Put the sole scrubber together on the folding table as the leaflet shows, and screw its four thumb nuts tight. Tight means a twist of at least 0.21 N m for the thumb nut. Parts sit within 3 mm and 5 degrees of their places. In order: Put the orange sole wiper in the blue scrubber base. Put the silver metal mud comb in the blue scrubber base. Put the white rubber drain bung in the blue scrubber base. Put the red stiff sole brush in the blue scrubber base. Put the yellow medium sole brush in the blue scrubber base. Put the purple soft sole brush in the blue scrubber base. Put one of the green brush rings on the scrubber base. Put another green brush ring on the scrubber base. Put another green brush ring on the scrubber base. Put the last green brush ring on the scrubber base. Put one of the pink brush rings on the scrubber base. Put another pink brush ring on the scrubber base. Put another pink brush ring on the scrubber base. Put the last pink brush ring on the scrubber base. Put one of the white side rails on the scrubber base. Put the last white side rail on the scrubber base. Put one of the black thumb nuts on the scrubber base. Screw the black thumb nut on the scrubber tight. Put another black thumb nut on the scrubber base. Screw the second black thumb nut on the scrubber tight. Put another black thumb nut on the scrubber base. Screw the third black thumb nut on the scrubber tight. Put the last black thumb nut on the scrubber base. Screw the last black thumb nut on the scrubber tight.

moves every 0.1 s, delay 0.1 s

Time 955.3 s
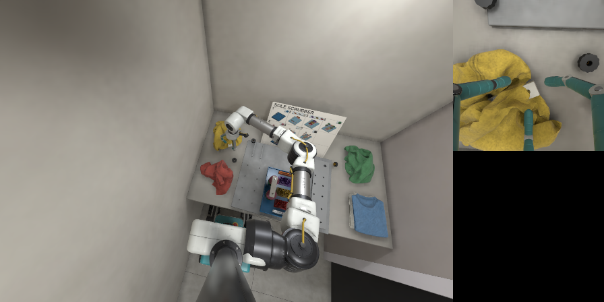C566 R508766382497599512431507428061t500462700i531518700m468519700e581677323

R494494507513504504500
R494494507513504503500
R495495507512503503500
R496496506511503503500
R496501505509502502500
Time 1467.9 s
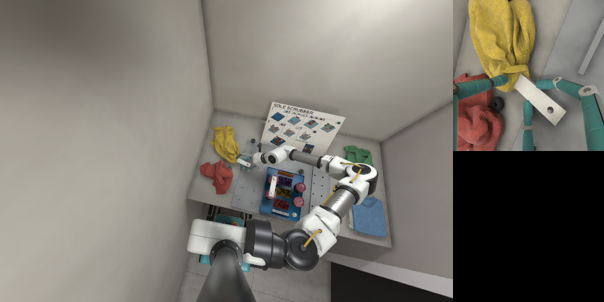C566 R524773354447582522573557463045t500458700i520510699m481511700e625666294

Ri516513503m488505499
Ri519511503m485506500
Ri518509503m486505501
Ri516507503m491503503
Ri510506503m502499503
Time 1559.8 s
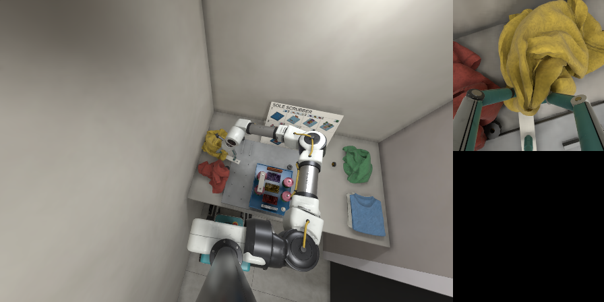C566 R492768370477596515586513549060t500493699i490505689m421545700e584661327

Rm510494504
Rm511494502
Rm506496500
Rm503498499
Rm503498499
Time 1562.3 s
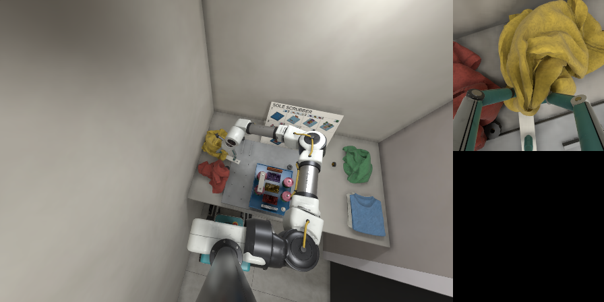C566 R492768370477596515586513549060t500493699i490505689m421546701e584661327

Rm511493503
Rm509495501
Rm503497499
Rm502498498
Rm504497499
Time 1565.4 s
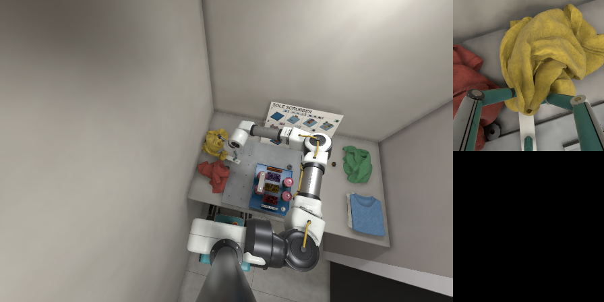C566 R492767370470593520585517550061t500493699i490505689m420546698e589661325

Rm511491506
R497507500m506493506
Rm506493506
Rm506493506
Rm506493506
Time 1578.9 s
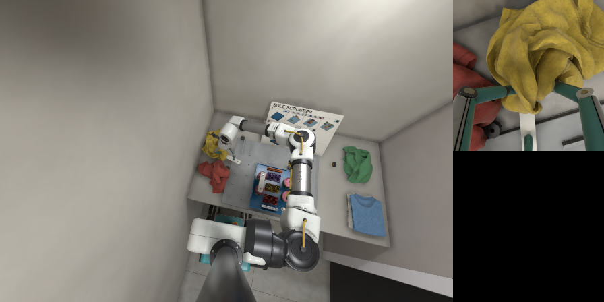C566 R492771370488599508587507548063t500488699i511506699m422545700e575661329

Rt500515497m500500497
Rm501500498
Rm500500499
Rm499500502
hold
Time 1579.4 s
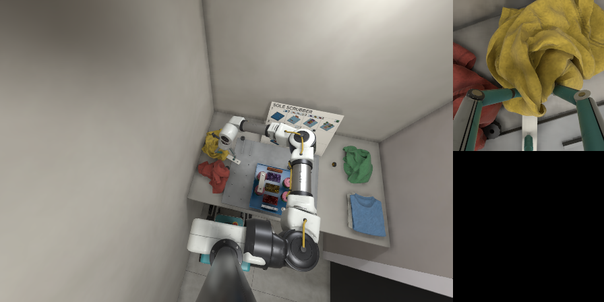C566 R492771370487599509587507548059t500494699i509509699m422545698e575662329

R499499499
Rm501500501
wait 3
R499500499m501499500
Rm500499500
hold
Rm500499500
hold
hold
R499498499503500504500m499499500
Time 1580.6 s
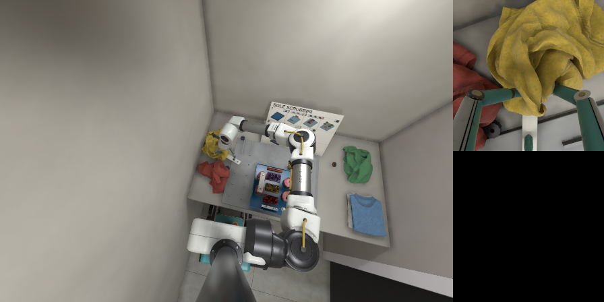C566 R492771370488599508587507548059t500494699i509509699m423545699e575662329

R500495499505500507500
R500493499506500510500
R500493499506500510500m501498501
R499495499505500508500m503497502
Rm506496503
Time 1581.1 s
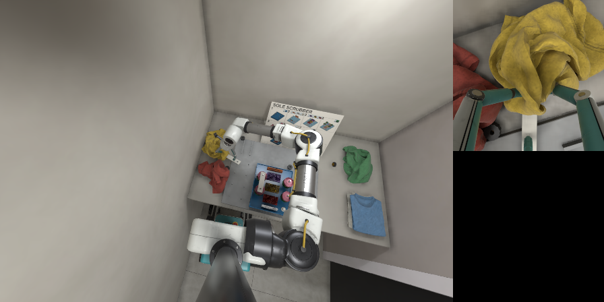C566 R492769370478597514587512549061t500494699i509509699m419546699e582661327

Rm509495503
Rm512494503
Rm512495503
Rm509497502
Rm504500501
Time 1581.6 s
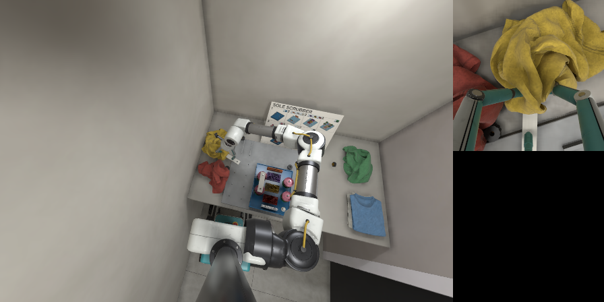C566 R491768370477596515586513549055t500495699i509509699m428542701e583661327

Rm498503500
R498500500501500502500m493505498
R499499499503500505500m488507497
R500498499504500507500m484508495
R501497498506500509500m483508494
R501498497506500509500m485506495
R501499497505500508500m491502497
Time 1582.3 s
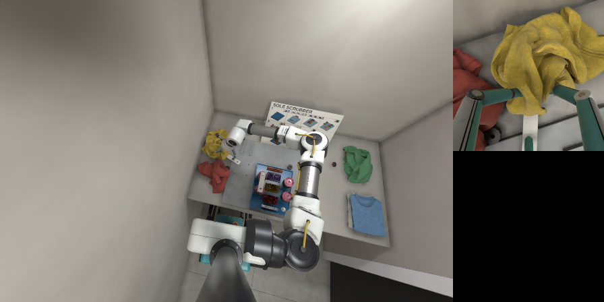C566 R491767371472594518586516549062t500495699i509509699m418548698e587661325

Rm496499499
R500503498m501495501
Rm506493502
R498504499501500502500m510491503
Rm513489504
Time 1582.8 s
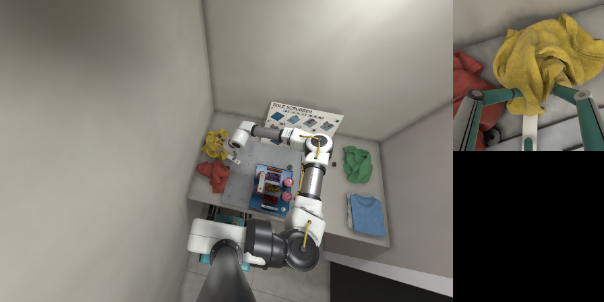C566 R491766371468592521585518550062t500495699i509509699m418547698e590662324

Rm513490505
Rm511494505
Rm504501503
Rm497508500
R498502500502500504500m490514497
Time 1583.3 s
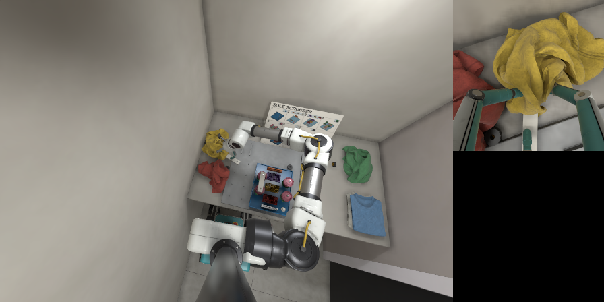C566 R491766371468592521585518549052t500495699i509509699m430538703e590662324

R498501500504500506500m483519493
R500501499506500508500m482519491
R501502499506499509500
R501503499505499508500m483513491
R501504499504499506500m483508492
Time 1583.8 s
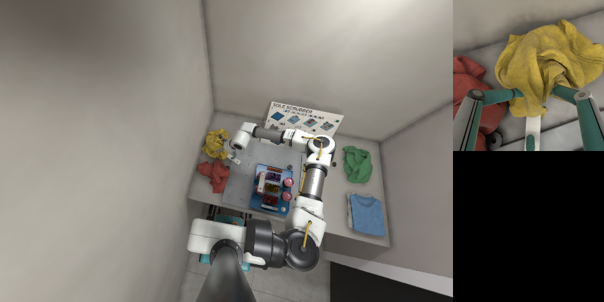C566 R490764371462589525584522550060t500495699i509510700m423549699e594663322

Rm483504494
Rm483500496
Rm488495499
Rm493491502
Rm495490503
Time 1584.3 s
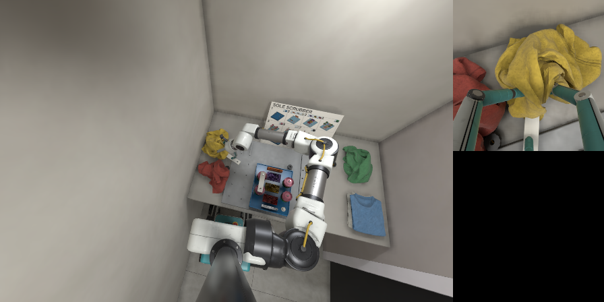C566 R490764371461588526583522551060t500495699i509510700m421546698e595663321

Rm497490503
Rm497493502
Rm497498500
Rm496505497
Rm495510494
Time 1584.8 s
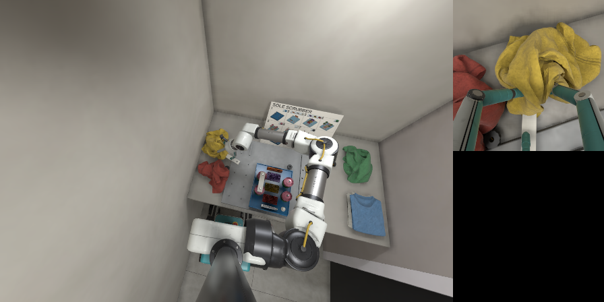C566 R490764371461589525583522551057t500495699i509510700m423539702e594663322

Rm496512494
Rm493516493
Rm492516495
Rm496512499
Rm503503503
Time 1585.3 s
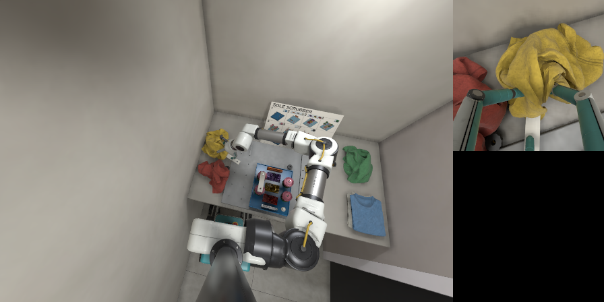C566 R490764371460588526583523551059t500495699i509510700m424548696e595663321

Rm507494506
Rm504489506
Rm502485506
Rm498484504
Rm493487501
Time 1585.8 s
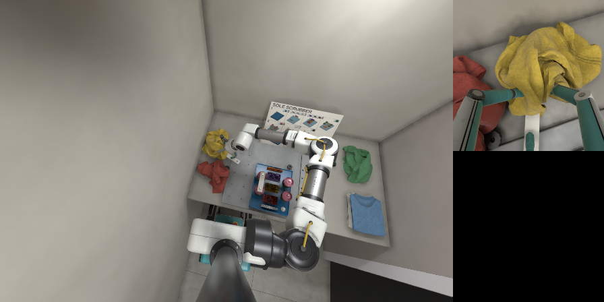C566 R491764371461589526583522551055t500495699i509510700m428542702e595663322

Rm487495497
Rm483506493
Rm491514494
Rm495522494
Rm492525493
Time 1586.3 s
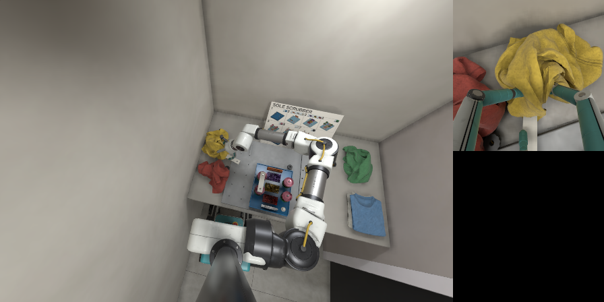C566 R490764371460588526583523551054t500495699i509510700m424533701e595664321

Rm487527491
Rm486525491
Rm485519492
Rm484512494
Rm482502496
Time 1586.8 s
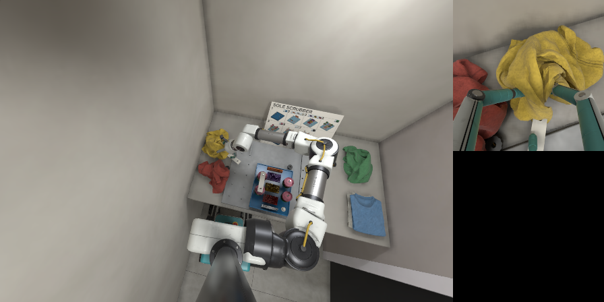C566 R490764371459587526583524550058t500495699i509510700m429551698e596664321

Rm481494497
Rm481490498
Rm483490498
Rm484491498
Rm488499498
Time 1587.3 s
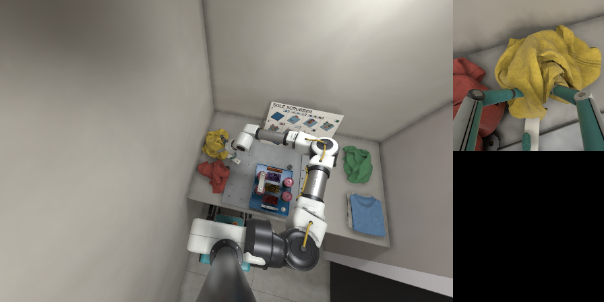C566 R490764371459587527583523551056t500495699i509510700m422536700e596664321

Rm492510498
R499504498m497522497
Rm494524496
Rm492525494
Rm490526493
